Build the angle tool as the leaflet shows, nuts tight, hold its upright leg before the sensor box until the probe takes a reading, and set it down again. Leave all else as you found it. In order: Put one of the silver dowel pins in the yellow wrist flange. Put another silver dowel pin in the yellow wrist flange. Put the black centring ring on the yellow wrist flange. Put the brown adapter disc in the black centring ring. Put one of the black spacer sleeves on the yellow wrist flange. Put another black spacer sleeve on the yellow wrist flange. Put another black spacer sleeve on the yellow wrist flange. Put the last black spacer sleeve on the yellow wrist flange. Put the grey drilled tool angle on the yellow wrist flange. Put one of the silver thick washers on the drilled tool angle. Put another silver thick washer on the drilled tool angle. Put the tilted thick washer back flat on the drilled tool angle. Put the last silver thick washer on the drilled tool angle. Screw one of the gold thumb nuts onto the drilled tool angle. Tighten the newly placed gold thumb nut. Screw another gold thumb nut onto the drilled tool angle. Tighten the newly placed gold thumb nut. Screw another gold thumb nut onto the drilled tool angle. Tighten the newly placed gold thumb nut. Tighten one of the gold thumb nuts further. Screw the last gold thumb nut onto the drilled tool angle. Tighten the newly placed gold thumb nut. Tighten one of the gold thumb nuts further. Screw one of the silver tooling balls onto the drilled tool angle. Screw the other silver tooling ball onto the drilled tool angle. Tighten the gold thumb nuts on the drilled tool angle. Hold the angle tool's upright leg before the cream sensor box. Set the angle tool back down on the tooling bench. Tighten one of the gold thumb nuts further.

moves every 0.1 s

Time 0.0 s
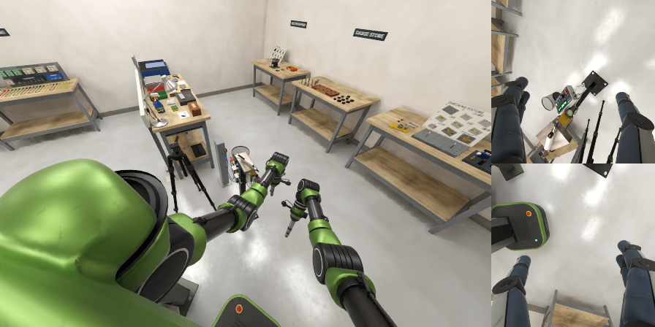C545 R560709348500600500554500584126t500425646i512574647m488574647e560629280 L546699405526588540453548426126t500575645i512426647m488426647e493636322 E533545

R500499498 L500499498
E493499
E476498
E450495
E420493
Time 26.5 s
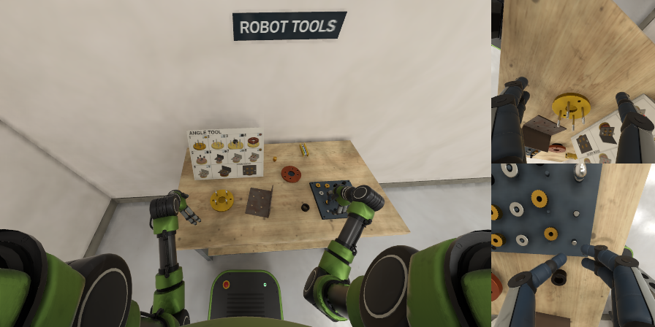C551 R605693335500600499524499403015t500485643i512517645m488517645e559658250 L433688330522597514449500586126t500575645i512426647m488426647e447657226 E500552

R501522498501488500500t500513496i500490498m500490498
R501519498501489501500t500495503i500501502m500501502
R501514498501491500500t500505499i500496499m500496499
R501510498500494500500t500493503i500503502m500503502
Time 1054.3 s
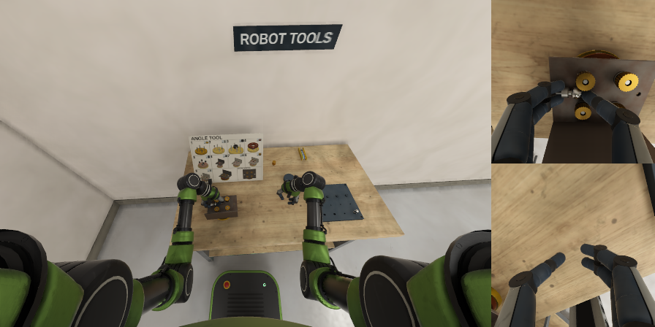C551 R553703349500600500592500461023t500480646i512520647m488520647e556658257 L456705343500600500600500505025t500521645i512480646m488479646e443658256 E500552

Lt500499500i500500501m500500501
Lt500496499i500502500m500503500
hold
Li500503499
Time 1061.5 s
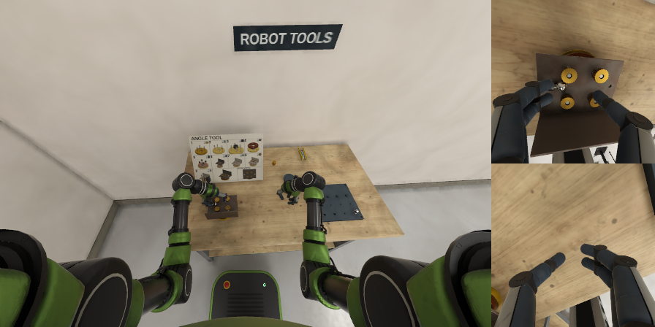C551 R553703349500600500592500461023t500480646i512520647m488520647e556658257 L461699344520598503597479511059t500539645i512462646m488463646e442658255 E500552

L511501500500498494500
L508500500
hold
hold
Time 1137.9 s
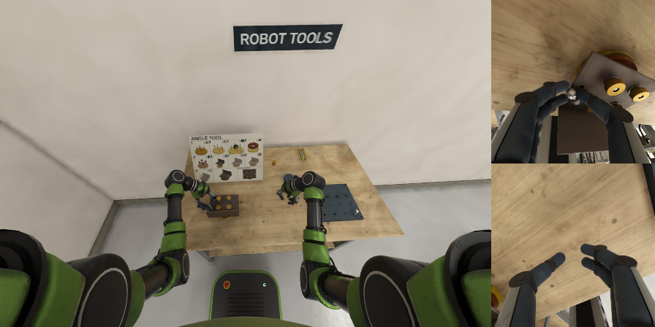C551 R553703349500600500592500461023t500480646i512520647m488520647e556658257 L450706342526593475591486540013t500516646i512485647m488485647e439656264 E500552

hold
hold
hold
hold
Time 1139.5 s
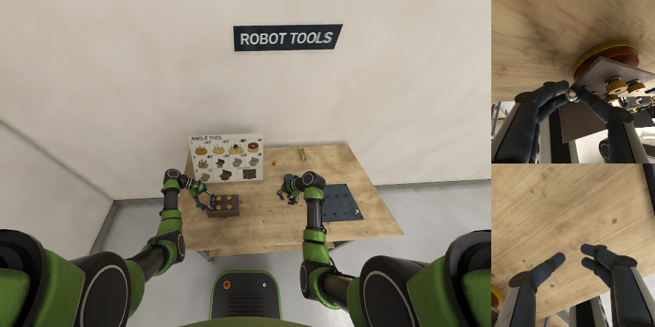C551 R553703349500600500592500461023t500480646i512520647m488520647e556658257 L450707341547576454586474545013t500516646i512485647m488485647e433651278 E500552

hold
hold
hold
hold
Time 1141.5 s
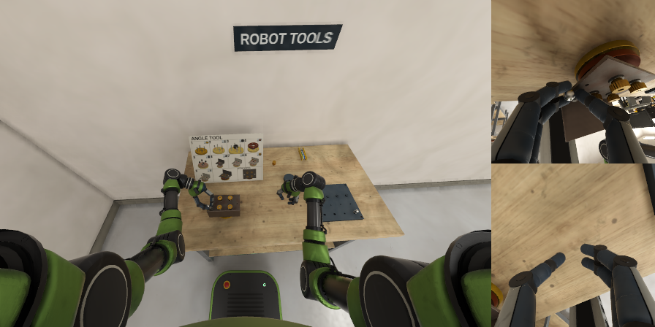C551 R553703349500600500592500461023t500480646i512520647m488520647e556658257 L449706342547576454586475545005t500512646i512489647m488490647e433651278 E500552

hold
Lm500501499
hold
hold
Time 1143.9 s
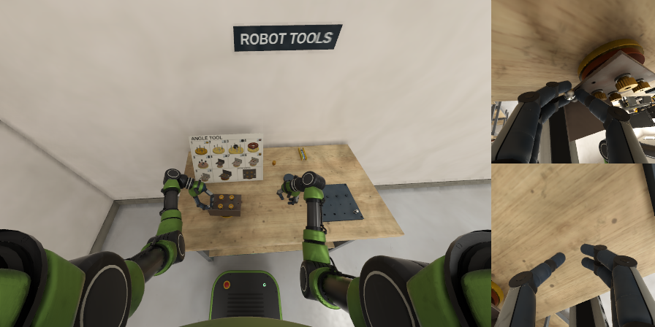C551 R553703349500600500592500461023t500480646i512520647m488520647e556658257 L449706342546576454586475545005t500511645i512489647m488489647e433651278 E500552

Lt500499500
hold
Li500502500
Lt500500501i500503500m500502500
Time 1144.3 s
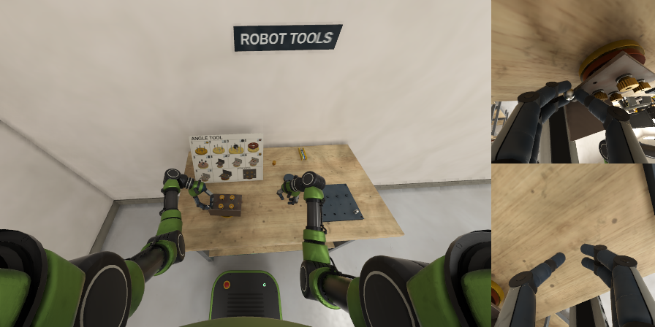C551 R553703349500600500592500461023t500480646i512520647m488520647e556658257 L449706342546576454586475545005t500511645i512489647m488489647e433651278 E500552

Li500502500
hold
Lm500502499
hold
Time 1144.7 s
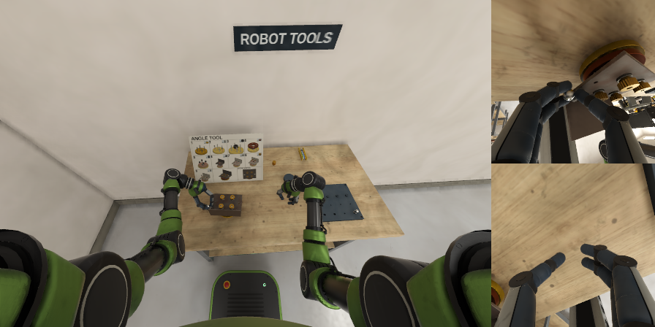C551 R553703349500600500592500461023t500480646i512520647m488520647e556658257 L449706342546576454586475545004t500511646i512490647m488490647e433651278 E500552

Lt500500499
hold
hold
Lt500499500
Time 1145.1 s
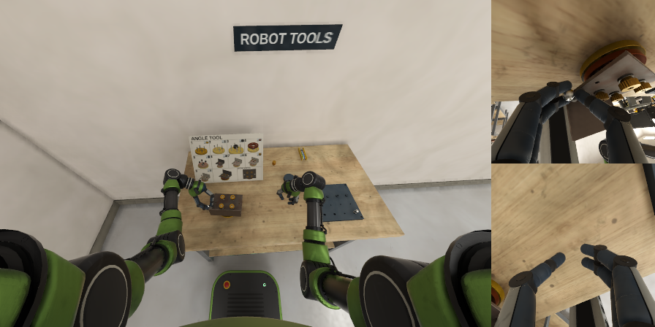C551 R553703349500600500592500461023t500480646i512520647m488520647e556658257 L449706341546576454586475545005t500511645i512490647m488490647e433651278 E500552

Lt500499501m500501500
hold
hold
hold
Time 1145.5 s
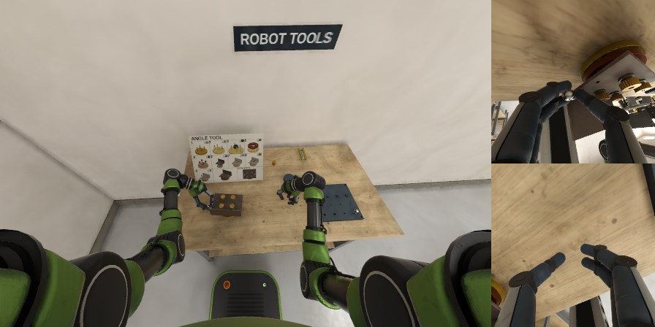C551 R553703349500600500592500461023t500480646i512520647m488520647e556658257 L449706342546576454586475545005t500511646i512489647m488489647e433651278 E500552

Lm500502499
Li500502499
hold
hold
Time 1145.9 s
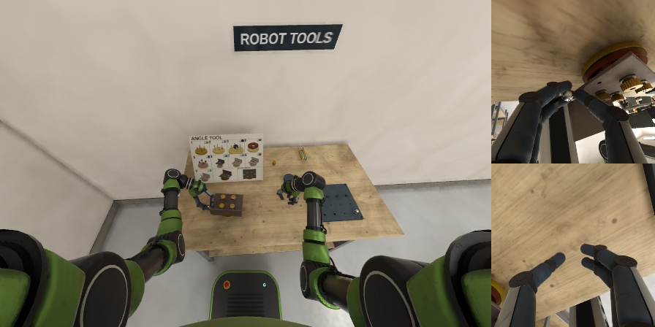C551 R553703349500600500592500461023t500480646i512520647m488520647e556658257 L450707341546576454586475545004t500510646i512490647m488489647e433651278 E500552

hold
hold
hold
Li500501500
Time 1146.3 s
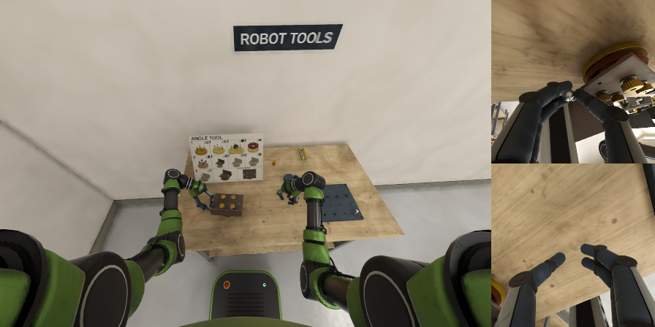C551 R553702349500600500592500461023t500480646i512520647m488520647e556658257 L450707341546576454586475545004t500510646i512490647m488489647e433651277 E500552

Li500500499
Li500500499
hold
Li500500501
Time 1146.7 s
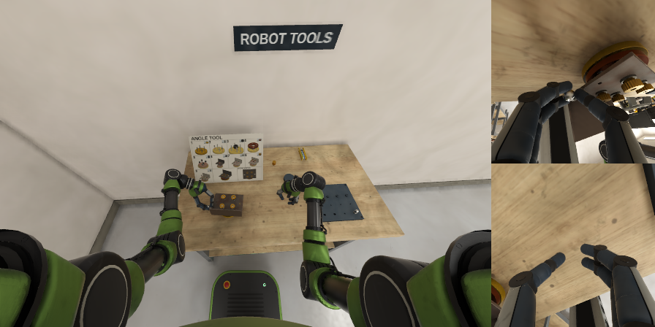C551 R553703349500600500592500461023t500480646i512520647m488520647e556658257 L450707341546576454586475545004t500511646i512490646m488490647e433651277 E500552

L500498499
L501496499
L501493498m500501500
L501491498
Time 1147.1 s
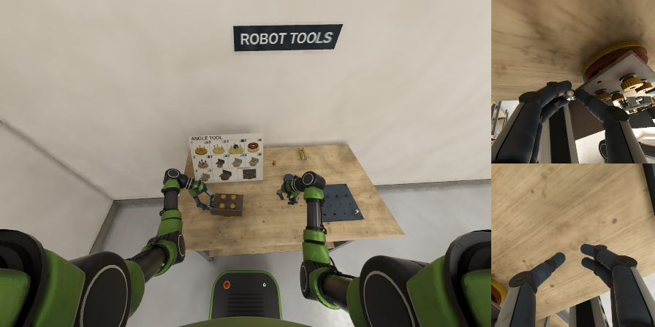C551 R553703349500600500592500461023t500480646i512520647m488520647e556658257 L450706341546576454586475545004t500511646i512489647m488490647e433652277 E500552

L501490499i500502499
L501492499
L500494500i500503498
hold
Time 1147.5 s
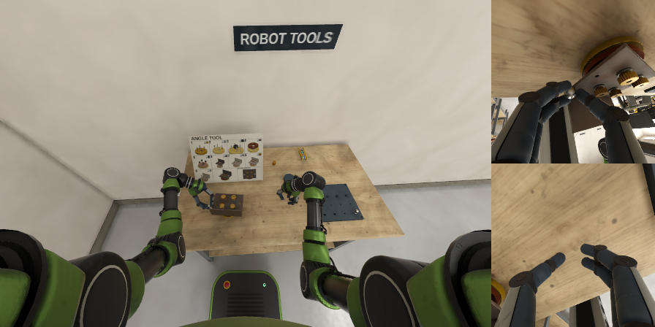C551 R553703349500600500592500461023t500480646i512520647m488520647e556658257 L450704341546576454586475545005t500512646i512489647m488490647e434652276 E500552

Li500504498
hold
Li500502500
Li500500501
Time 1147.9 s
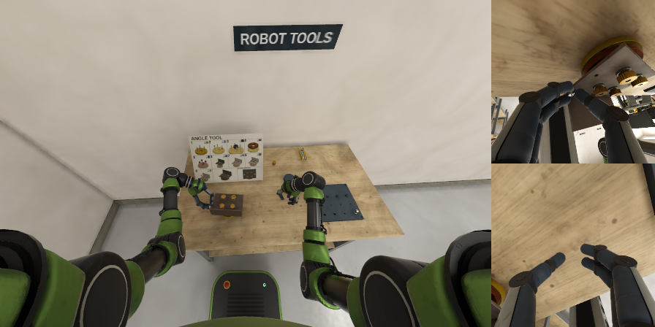C551 R553703349500600500592500461023t500480646i512520647m488520647e556658257 L450703341546576454586475545003t500511646i512492646m488490647e434652277 E500552

Li500499501
hold
hold
hold
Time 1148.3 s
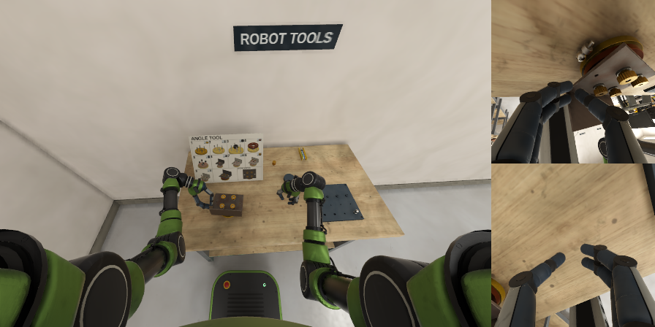C551 R553703349500600500592500461023t500480646i512520647m488520647e556658257 L450703341546576454586475545003t500511646i512491647m488490647e434652277 E500552

hold
hold
hold
hold
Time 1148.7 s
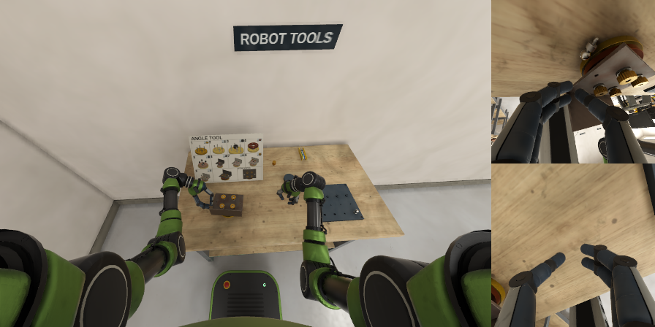C551 R553703349500600500592500461023t500480646i512520647m488520647e556658257 L450703341546576454586475545003t500511646i512491647m488490647e434652277 E500552

L500499499502500500500t500505500i500494500m500495500
L500500500503501499500
L499500501507502498500m500495500
L499500502510503497500
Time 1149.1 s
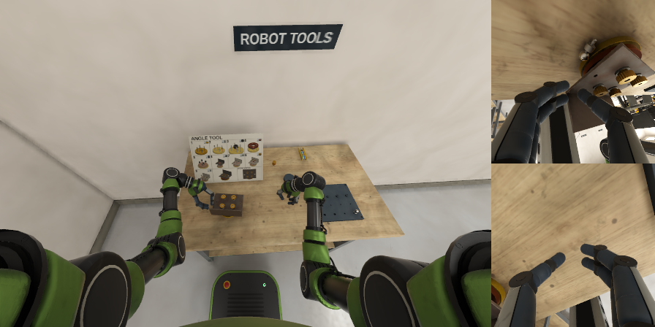C551 R553703349500600500592500461023t500480646i512520647m488520647e556658257 L450703342546577456586473543012t500515646i512486647m488486647e434652276 E500552

L499500502513504496500
L499500502516505495500
L499501502517506494500
L500501503518506494500
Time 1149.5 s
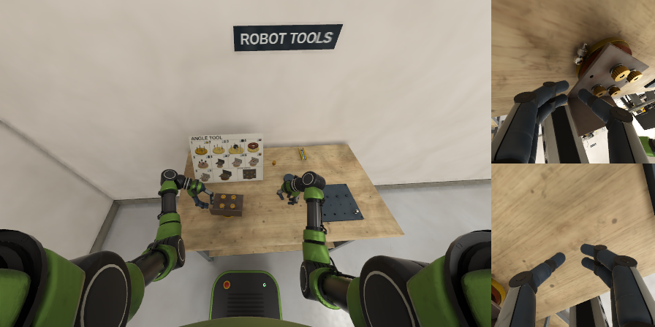C551 R553703349500600500592500461023t500480646i512520647m488520647e556658257 L449704343548581466586463534013t500516646i512485647m488485647e434653274 E500552

L501502503517506494500
L502502503517506494500
L504502502517506494500
L504503502518506494500
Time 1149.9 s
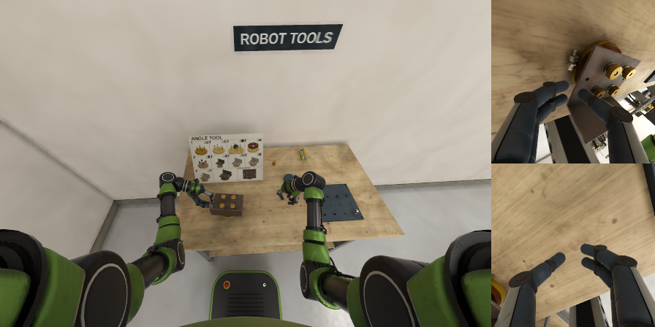C551 R553703349500600500592500461023t500480646i512520647m488520647e556658257 L450705344552583480585451518014t500516646i512485647m488485647e434654272 E500552

L505503502518506494500
L505503503518506494500
L505502503516505494500
L505502503514505495500
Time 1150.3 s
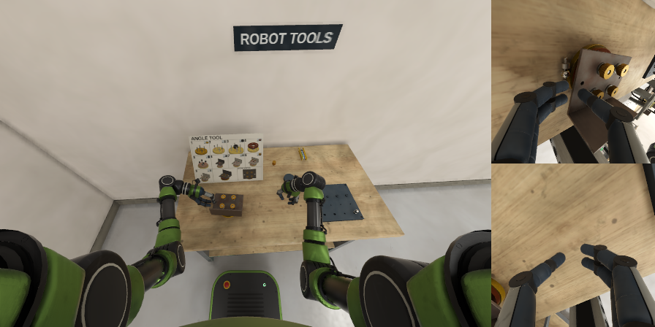C551 R553703349500600500592500461023t500480646i512520647m488520647e556658257 L452706346556582491583444505014t500516646i512485647m488485647e434654269 E500552

L504502502511504496500
L503501500508503497500
L503500499
L504500499
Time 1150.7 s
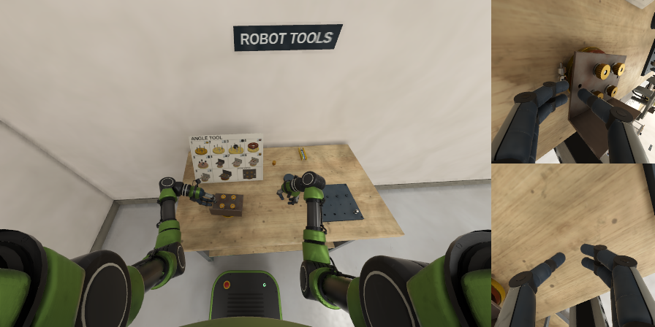C551 R553703349500600500592500461023t500480646i512520647m488520647e556658257 L453706347559581497581441496014t500516646i512485647m488485647e434655269 E500552

L507500498501500500500
L510500498
L514500497
L516500498
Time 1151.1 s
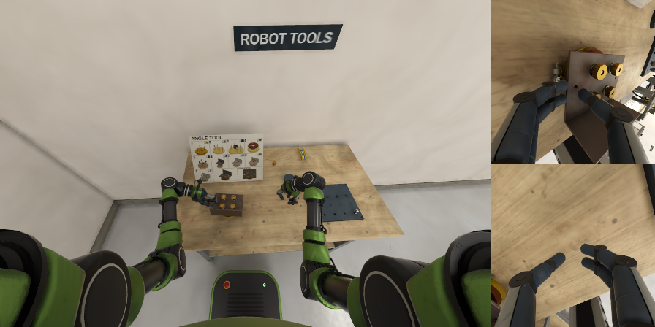C551 R553703349500600500592500461023t500480646i512520647m488520647e556658257 L456706346559581498581441495015t500516646i512484647m488484647e435655268 E500552

L519500498
L522501498
L523501498
L523502498
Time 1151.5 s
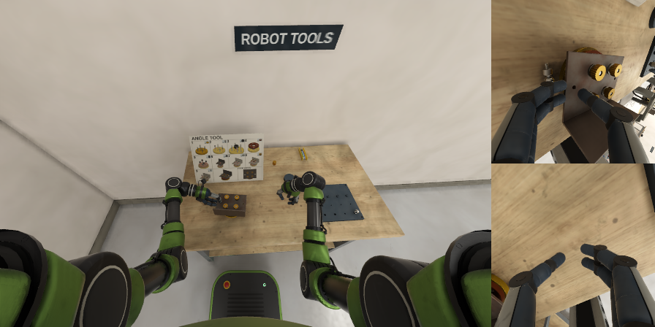C551 R553703349500600500592500461023t500480646i512520647m488520647e557658257 L461706347558581498581442495017t500516646i512482647m488482647e437655266 E500552

L523502497
L522502497
L520502497
L518501497
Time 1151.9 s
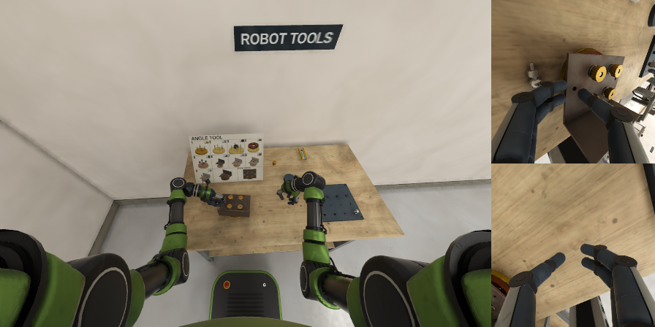C551 R553703349500600500592500461023t500480646i512520647m488520647e557658257 L466706346558581498581442495017t500516646i512482647m488482647e439656265 E500552

L516501498
L514501498
hold
hold
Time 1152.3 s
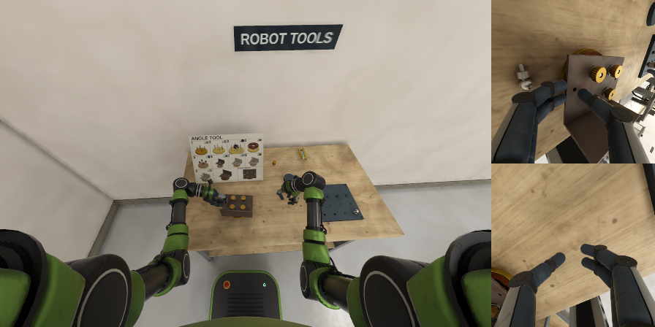C551 R553703349500600500592500461023t500480646i512520647m488520647e557658257 L469706346559581498581441495016t500516646i512483647m488483647e440656264 E500552

hold
hold
hold
hold
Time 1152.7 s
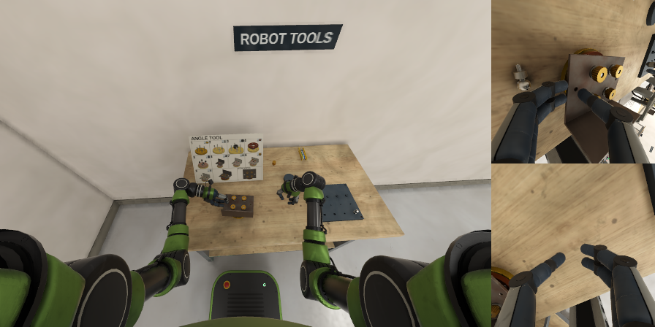C551 R553703349500600500592500461023t500480646i512520647m488520647e556658257 L470706346559581498581441495015t500516646i512484647m488484647e440656264 E500552

hold
hold
hold
hold
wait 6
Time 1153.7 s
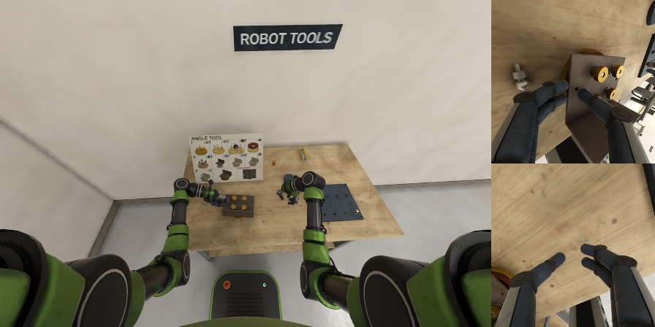C551 R553703349500600500592500461023t500480646i512520647m488520647e556658257 L470707346559581498581441495014t500516646i512485647m488484647e439656264 E500552

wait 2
L499499499500499501500t500502500i500498500m500499500
L498498499499498502500
L495496498499495505500
L492495498498493508500
